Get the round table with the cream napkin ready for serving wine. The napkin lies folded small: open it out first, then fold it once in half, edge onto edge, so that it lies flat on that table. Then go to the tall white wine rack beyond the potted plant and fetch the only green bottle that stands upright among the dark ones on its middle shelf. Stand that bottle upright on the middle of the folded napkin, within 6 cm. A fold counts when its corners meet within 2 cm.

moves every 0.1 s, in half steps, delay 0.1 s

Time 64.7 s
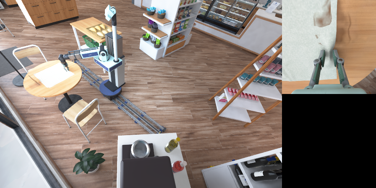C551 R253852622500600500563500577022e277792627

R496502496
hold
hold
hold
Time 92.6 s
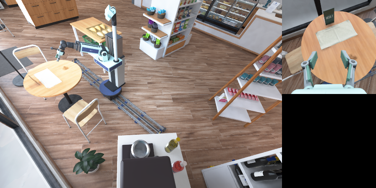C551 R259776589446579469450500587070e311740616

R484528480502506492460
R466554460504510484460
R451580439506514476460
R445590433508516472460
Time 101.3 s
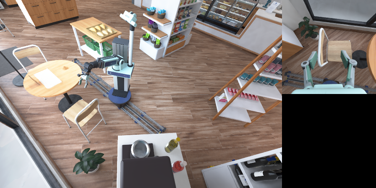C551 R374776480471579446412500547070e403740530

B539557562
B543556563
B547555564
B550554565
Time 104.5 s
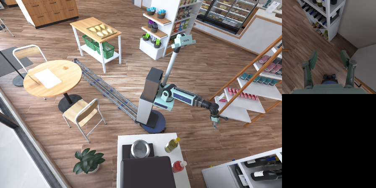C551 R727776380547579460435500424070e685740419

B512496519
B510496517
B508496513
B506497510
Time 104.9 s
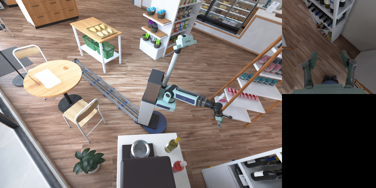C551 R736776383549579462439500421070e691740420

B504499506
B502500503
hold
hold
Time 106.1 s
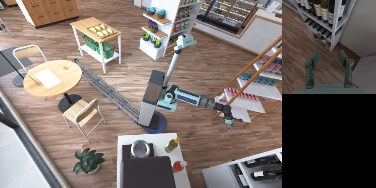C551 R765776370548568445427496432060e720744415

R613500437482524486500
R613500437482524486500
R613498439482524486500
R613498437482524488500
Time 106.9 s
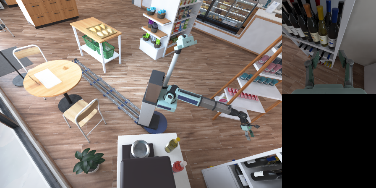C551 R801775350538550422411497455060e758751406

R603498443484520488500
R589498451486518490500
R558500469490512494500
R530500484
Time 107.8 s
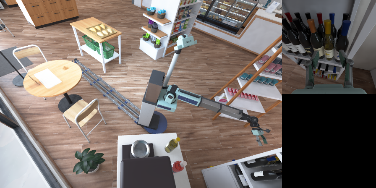C551 R823775338528538412405500469060e785757398

R529498410
R533498400
R533496398
R533496398
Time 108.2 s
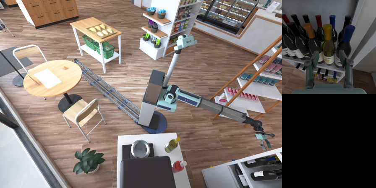C551 R827775325528538412405500469060e789756388

R529498406
R529498418
R523498432
R517498446
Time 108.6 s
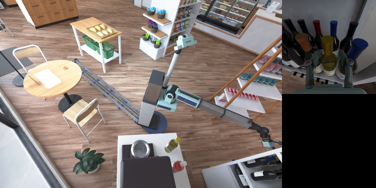C551 R833775307528538412405500469060e796755370

R510498468
hold
hold
R500500500500500500460
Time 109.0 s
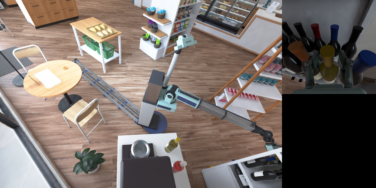C551 R834774302529538412405500469060e797755366

R500500500500502500460
R500500500500502500460
R500500500500500500460
R500500500500500500465
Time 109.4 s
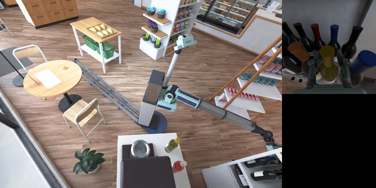C551 R834774302528538412405500470035e798755366

hold
hold
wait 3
R498484500
R498468508
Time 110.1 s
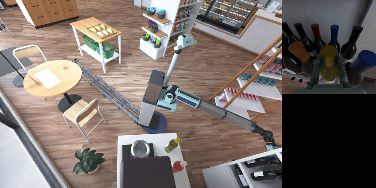C551 R834774302528538412405500470027e798755366

R494460536
R489458574
R485468608
R481478624
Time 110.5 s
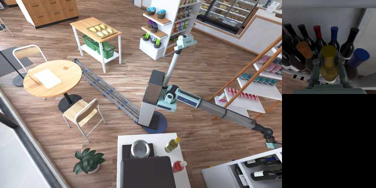C551 R833770309528538412405499470027e797751370

R471480626
R459482622498498498500
R439476605498490498500
R419468591498482500500
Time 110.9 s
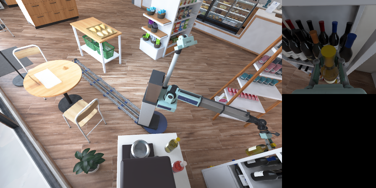C551 R827767332530538412405500468027e788749394

R401462573500476500500
R391460561498474500500
R387460555498474500500
R387458551498474500500
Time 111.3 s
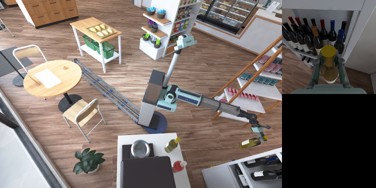C551 R812763342540538417410500457027e771746401

R385456553498474500500
R385458553498474498500
R385458553498474498500
R387458553498474498500
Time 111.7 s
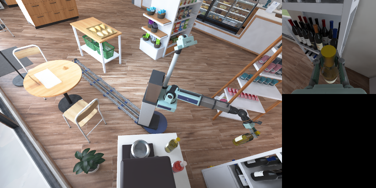C551 R793756351552538424418500443027e746741407

R387458551498474500500
R389460551498474498500
R397462547498476498500
R412466541498480498500
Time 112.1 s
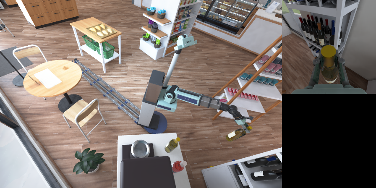C551 R772750361565538434428500430027e716736413

R442474527498486498500
R470486514
hold
hold
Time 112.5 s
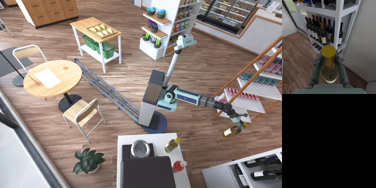C551 R765747365569538438433500426027e707735415

hold
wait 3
R496492502
hold
hold
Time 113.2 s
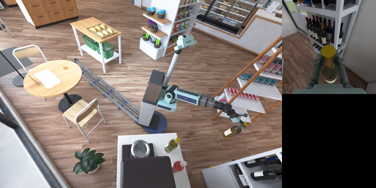C551 R765747364569537438433500426027e707735415

hold
hold
B497501500
B489504500
R496494502 B478510500
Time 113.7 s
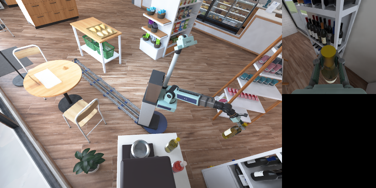C551 R764747364569537438433500426027e707735415

B467515500
B457519499
B450522499
R496492504 B445525499
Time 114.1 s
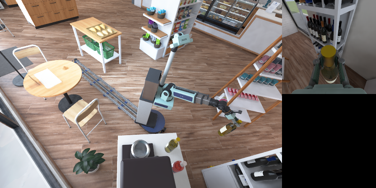C551 R753747373569537438433500426027e696735424

B442526499
B441526499
B443525500
B447524500
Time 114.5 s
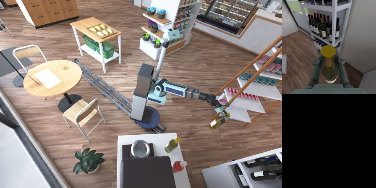C551 R729747393569537437433500426027e670735445

B453521499
B461517499
B472512500
B483507500
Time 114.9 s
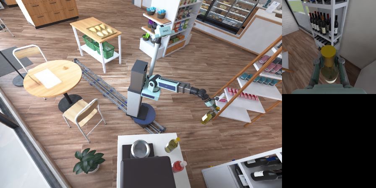C551 R713747406568538437432500426027e655735458

hold
B499501497
B499501492
B495502487
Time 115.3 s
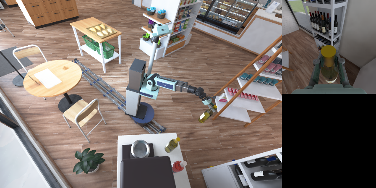C551 R711747407568537437432500427027e653735458

B493503482
B491504477
B490504471
B488505466
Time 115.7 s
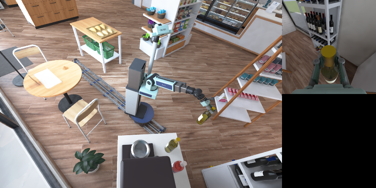C551 R702747402565537434429500430027e648735456

B485505462
B482505458
B480506453
B477506448
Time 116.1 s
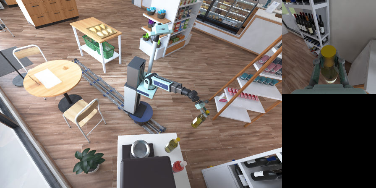C551 R678747389556537426420500440027e629735449

B473506444
B470505440
B466504437
B463503434
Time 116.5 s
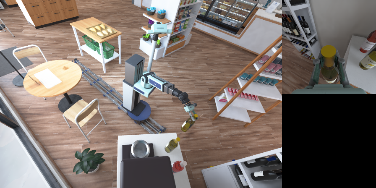C551 R642747378542537417411500454027e602735445

B460502430
B457499427
B453496424
B450494422
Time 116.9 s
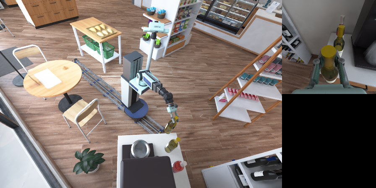C551 R598747372526537411404500472027e575735445

B448490420
B447486418
B445483416
B444479415
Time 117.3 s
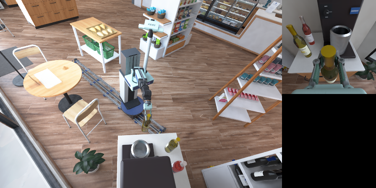C551 R527747377501537407400500499027e519735456

B445474414
B446471413
B448467413
B450463413
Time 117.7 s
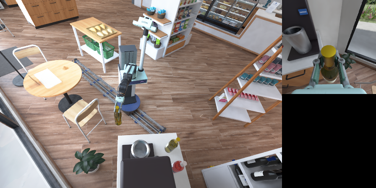C551 R466747394480537409402500521027e481735469

B453461413
B457459414
B460457415
B464456416
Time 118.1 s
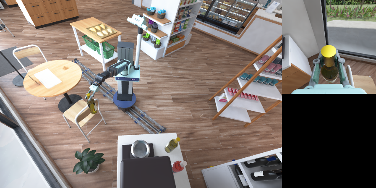C551 R389747430455538419413500549027e419735501

B469455418
B473456420
B477457422
B481458424
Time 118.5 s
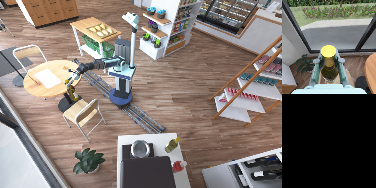C551 R338747465439537431425500566027e387735523

B484460427
B488463430
B491466433
B493468437
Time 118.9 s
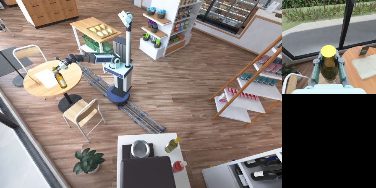C551 R293747508425537446442500581027e354735553

B496471440
B498474444
B498477448
B499480453
